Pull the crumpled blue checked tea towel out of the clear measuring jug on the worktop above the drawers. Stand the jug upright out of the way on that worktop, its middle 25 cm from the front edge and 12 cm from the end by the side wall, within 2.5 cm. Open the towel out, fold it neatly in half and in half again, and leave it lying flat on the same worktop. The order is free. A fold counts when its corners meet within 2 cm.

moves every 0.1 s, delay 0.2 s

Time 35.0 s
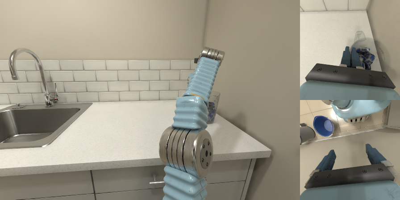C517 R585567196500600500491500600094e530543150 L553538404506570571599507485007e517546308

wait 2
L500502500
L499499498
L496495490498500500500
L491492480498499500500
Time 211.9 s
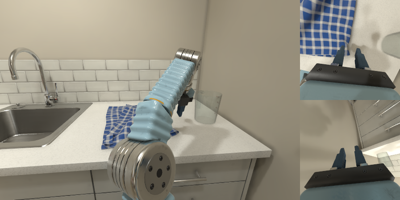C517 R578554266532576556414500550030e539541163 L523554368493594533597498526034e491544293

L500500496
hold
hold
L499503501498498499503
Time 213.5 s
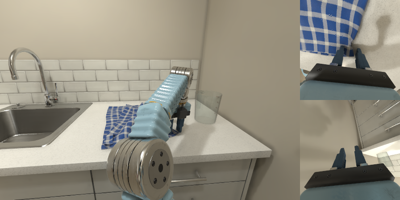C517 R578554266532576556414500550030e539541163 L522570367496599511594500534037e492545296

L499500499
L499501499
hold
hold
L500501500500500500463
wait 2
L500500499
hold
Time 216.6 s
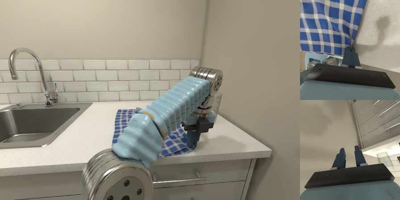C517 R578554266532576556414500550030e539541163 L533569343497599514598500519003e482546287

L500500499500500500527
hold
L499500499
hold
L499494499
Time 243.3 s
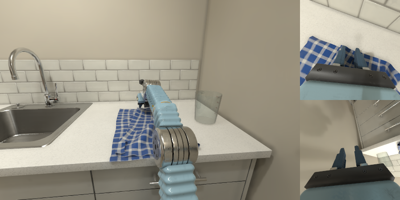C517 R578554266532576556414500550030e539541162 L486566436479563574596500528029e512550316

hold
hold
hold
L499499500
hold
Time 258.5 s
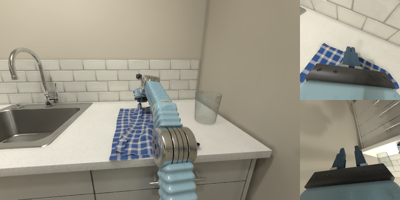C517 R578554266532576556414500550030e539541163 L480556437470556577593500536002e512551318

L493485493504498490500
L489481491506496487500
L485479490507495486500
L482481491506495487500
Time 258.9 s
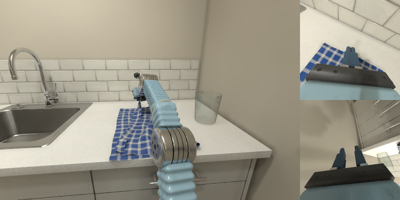C517 R578554266532576556413500550030e539541163 L478552436474556579592489538002e510551318

L475487492505494490500
L470495494504493494500
L467503497502493499500
L468509499500493505500
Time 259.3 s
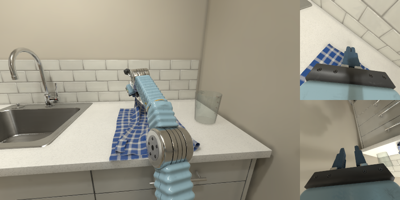C517 R578554266532576556413500550030e539541163 L470546433476554581585472544002e508552319

L474515502498492510500
L482518503496492514500
L487518504495493516500
L490517505496494515500
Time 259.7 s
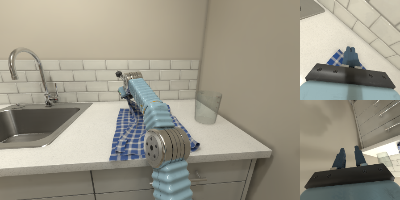C517 R578554266532576556413500550030e539541163 L459551433464552577583479552002e509552320

L492512503497495512500
L495507502498496508500
L497502500499498504500
hold
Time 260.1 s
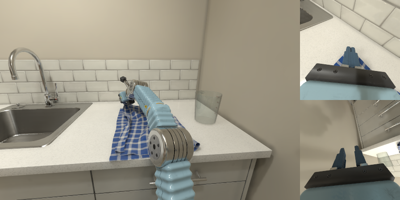C517 R578554266532576556414500550030e539541163 L455558435449548571580497559002e511553321

hold
hold
hold
hold
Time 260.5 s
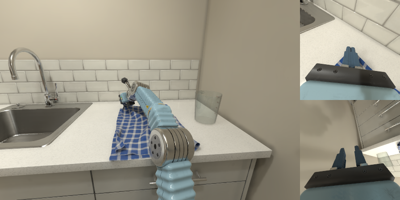C517 R578554266532576556414500550030e539541163 L454558435447547571580499560002e511553321

hold
L500499499
hold
L500500499
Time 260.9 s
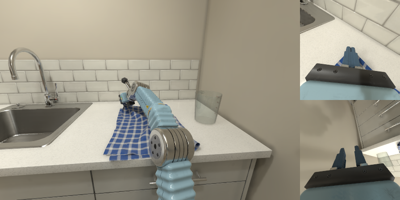C517 R578554266532576556414500550030e539541163 L455559435447547571580499560002e511553321

L500503499499502500500
L500509500498503499500
L500514500497505498528
L500516500497505498500
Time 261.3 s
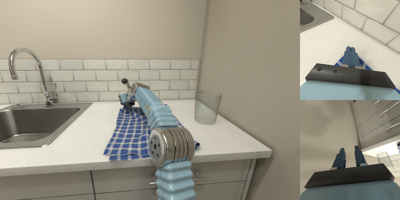C517 R578554266532576556414500550030e539541163 L455561435449548571581500559002e511553321

L500513500497504498500
L501509499498503498500
L500503499499502499500
L501494496
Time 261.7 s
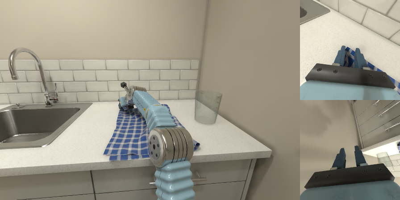C517 R578554266532576556414500550030e539541162 L455567436454553572584500554030e510552320

L503487493
L505478486499500499500
L507472479498500497500
L508471469497501494500
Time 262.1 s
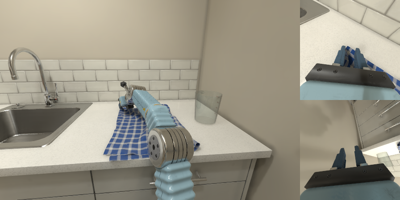C517 R578554266532576556414500550030e539541162 L456563433455553572585500553030e510551318

L510474461496502490500
L510477455495502487500
L510480453494502485500
L509485460494501487500
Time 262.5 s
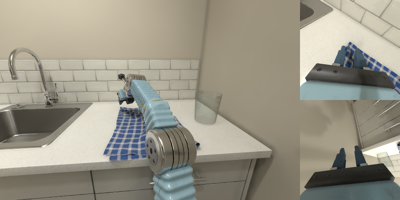C517 R578554266532576556414500550030e539541163 L460552419464562570585492552030e508547309

L507489470495501490500
L504493483497501494500
L501497492
hold
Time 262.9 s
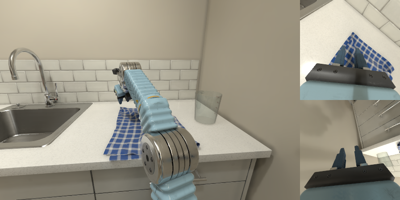C517 R578554266532576556414500550030e539541163 L463548407474570566584483551030e506545303

hold
L500498498
L499498494499498498500
L499498487497496496500
L498499477495493494500
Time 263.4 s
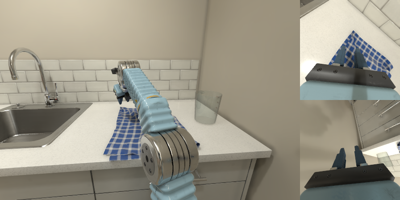C517 R578554266532576556413500550030e539541163 L463548406474571566584483551030e506544303

L498499469494491492500
L498499463493489490500
L498499460492488489500
L498498459492487489500
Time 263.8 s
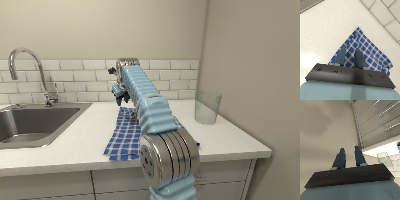C517 R578554266532576556414500550030e539541163 L462548397475577558577479561030e505543299

L498498459491486489500
L499499459491486489500
L499500460492486490500
L498501460492485492500e503498492
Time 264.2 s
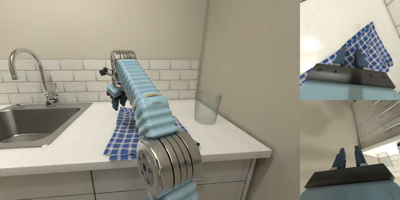C517 R578554266532576556414500550030e539541163 L462548381478587545561477576030e505542296

L497503460491484493500
L497506460491483495500
L496508461492483497500
L496509461492483499500
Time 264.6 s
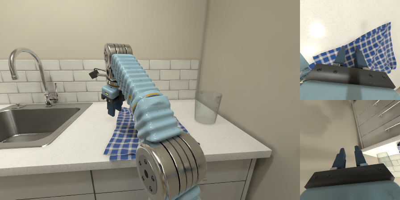C517 R578554266532576556414500550030e539541163 L461549365480593531541480589030e506541291

L496510462492483499500
L496510463492483499500
L496510464492483499500e511498487
L496509466493483500500e511498490
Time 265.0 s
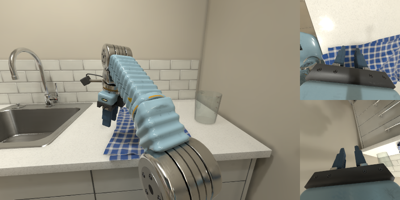C517 R578554266532576556414500550030e539541163 L459553350476596515518489598030e508540283

L497508470494485500500e509499491
L498505476495488500500
L499503485497492500500
L499501492498496500500
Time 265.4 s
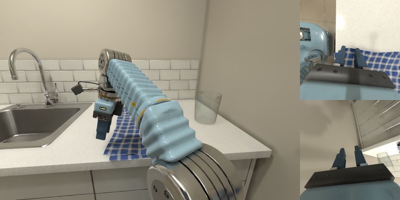C517 R578554266532576556414500550030e539541163 L458558338474597501496498600030e512539279

hold
hold
hold
L502502499501500496503
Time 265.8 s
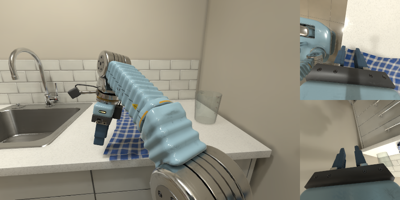C517 R578554266532576556414500550030e539541163 L458558335474597498491500600030e512539278

L505506500501500492500
L509511500501500487500
L511514501501500485500
L511517500502500485500
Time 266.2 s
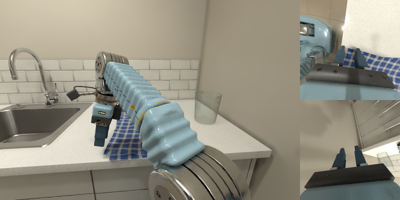C517 R578554266532576556413500550030e539541163 L459560335481598498491500600033e511539279

L509518500501500488500
L505515499501500493500
L502511499e503500498
L500505499e504500499
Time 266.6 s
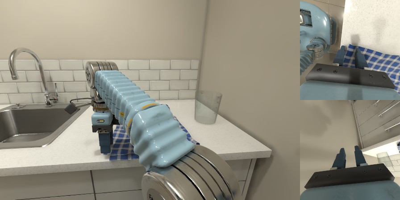C517 R578554266532576556413500550030e539541163 L463568335499600500491500600033e509539277

hold
hold
L500499499500500500497
hold
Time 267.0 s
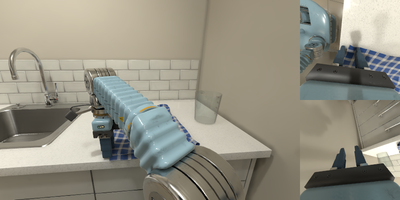C517 R578554266532576556413500550030e539541163 L463570335501600500491500600033e510539277

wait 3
L499500499
L499501499500500500503
L500501499
L500501499500500500497
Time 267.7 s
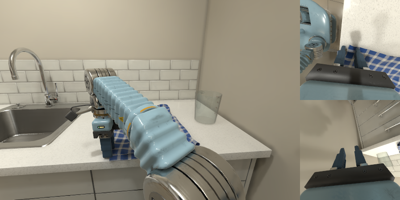C517 R578554266532576556414500550030e539541163 L463571335500600500491500600032e510539277

L500501500
L500501500500500500490
L500501499500500500490
L499501499500500500490
